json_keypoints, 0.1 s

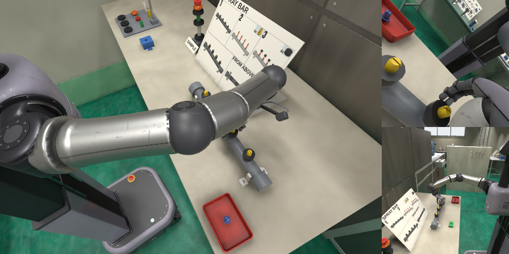R 491 -241 83, 1 1 -100, -96 27 -1, 45, tips 13 10 104, 20 67 105, 6 68 106, -8 34 55. Base. Camera 231 -478 629, 25 50 -83, 83 -55 -8
{"arm": {"points": [490.0, -241.7, 203.2, 522.2, -249.8, 83.5, 460.1, -232.2, 83.0], "thumb": [13.0, 10.4, 104.4], "index": [20.4, 67.5, 105.1], "middle": [5.5, 67.7, 105.6], "ring": [-8.4, 33.9, 55.4]}, "base": [0.0, 0.0, 0.000]}

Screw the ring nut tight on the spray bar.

{"arm": {"points": [491.8, -242.2, 203.2, 522.3, -230.1, 83.3, 461.7, -253.6, 83.1], "thumb": [12.7, 9.5, 104.3], "index": [20.4, 68.4, 105.1], "middle": [5.5, 67.9, 105.6], "ring": [-8.5, 34.2, 55.2]}}
